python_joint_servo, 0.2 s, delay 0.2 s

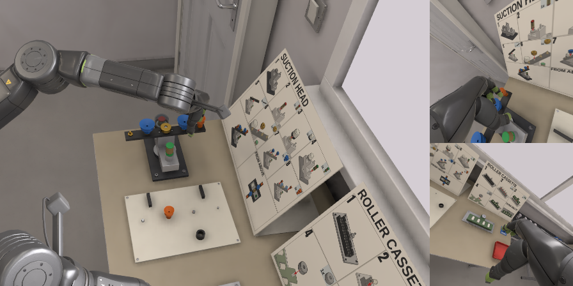R joints 122 29 -55 89 -107 115 -129, 525 -150 293, 0 0 -100, 100 0 0, 96, tips 15 -12 123, 21 106 124, 4 106 125, -13 107 122, -28 104 102. L joints 136 32 -123 61 82 -91 86, 660 384 157, 1 4 -100, -41 -91 -4, 25, tips 15 -19 124, 15 -75 126, 6 -43 73, -10 -40 62, -21 -40 58. Torso joints 153. Base. Camera 567 -392 954, 13 66 -74, 99 -7 11
right.servo_j([2.124, 0.514, -0.957, 1.562, -1.868, 2.012, -2.245])
right.gripper.move(0.096)
right.move_thumb(0.015, -0.012, 0.123)
right.move_index(0.021, 0.106, 0.124)
right.move_middle(0.004, 0.106, 0.125)
right.move_ring(-0.013, 0.107, 0.122)
right.move_little(-0.028, 0.104, 0.102)
left.servo_j([2.382, 0.558, -2.144, 1.069, 1.427, -1.593, 1.493])
left.gripper.move(0.025)
left.move_thumb(0.015, -0.019, 0.124)
left.move_index(0.015, -0.075, 0.126)
left.move_middle(0.006, -0.043, 0.073)
left.move_ring(-0.010, -0.040, 0.062)
left.move_little(-0.021, -0.040, 0.058)
torso.move(0.153)
base.move(0.000, 0.000, 0.000)

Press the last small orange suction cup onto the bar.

right.servo_j([2.128, 0.513, -0.956, 1.559, -1.868, 2.013, -2.246])
left.servo_j([2.389, 0.500, -2.123, 1.296, 1.488, -1.664, 1.777])
left.gripper.move(0.026)
left.move_middle(0.006, -0.044, 0.074)
left.move_ring(-0.010, -0.040, 0.065)
left.move_little(-0.021, -0.039, 0.059)
torso.move(0.151)
